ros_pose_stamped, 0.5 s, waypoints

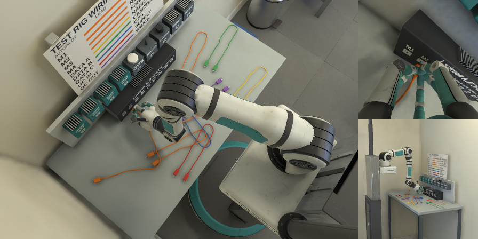R 617 123 902, 83 0 -55, -17 -95 -25, 7, tips 0 -10 141, 7 -2 139, 5 8 140, -4 14 142, -12 -11 143. Base. Camera 239 341 2126, 16 -24 -96, -79 -61 2
pose: {position: {x: 0.6170, y: 0.1232, z: 0.9025}, orientation: {x: -0.871, y: 0.136, z: -0.466, w: 0.073}}
gripper: {position: 0.0065}
thumb: {thumb_x: 0.0000, thumb_y: -0.0095, thumb_z: 0.1406}
index: {index_x: 0.0071, index_y: -0.0020, index_z: 0.1389}
middle: {middle_x: 0.0054, middle_y: 0.0081, middle_z: 0.1400}
ring: {ring_x: -0.0038, ring_y: 0.0140, ring_z: 0.1422}
little: {little_x: -0.0118, little_y: -0.0110, little_z: 0.1427}
base: {forward: 0.0000, left: 0.0000, turn_left: 0.000}

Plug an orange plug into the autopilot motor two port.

pose: {position: {x: 0.6250, y: 0.1230, z: 0.9031}, orientation: {x: -0.871, y: 0.136, z: -0.466, w: 0.073}}
gripper: {position: 0.0000}
thumb: {thumb_x: 0.0000, thumb_y: 0.0019, thumb_z: 0.1324}
index: {index_x: -0.0096, index_y: 0.0031, index_z: 0.1256}
middle: {middle_x: -0.0065, middle_y: -0.0086, middle_z: 0.1252}
ring: {ring_x: 0.0066, ring_y: -0.0090, ring_z: 0.1238}
little: {little_x: 0.0107, little_y: 0.0054, little_z: 0.1230}
